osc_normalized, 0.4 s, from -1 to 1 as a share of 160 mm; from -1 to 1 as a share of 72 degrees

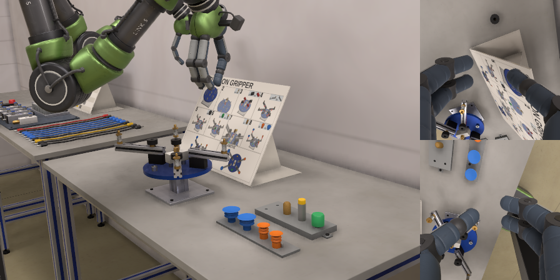R 424 -347 346, 0 1 -100, -82 -57 0, 23, tips 0 -20 145, 12 20 147, -12 20 146. L 598 378 319, 0 -1 -100, 98 -22 0, 36, tips 0 27 145, 12 -26 146, -12 -26 146. Base. Camera 76 -1347 490, 31 92 -25, 94 -33 -5

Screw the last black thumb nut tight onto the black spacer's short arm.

[0.001, 0.003, 0.000, 0.000, 0.000, 0.000, 0.63, 0.000, 0.000, 0.000, 0.000, 0.000, 0.000, 0.000, 0.000, 0.000, 0.137, 0.213, -0.508, 0.003, 0.000, 0.104, 0.43, 0.000, 0.000, 0.000, 0.000, 0.000, 0.000, 0.000, 0.000, 0.000, 0.000, 0.000, 0.000]
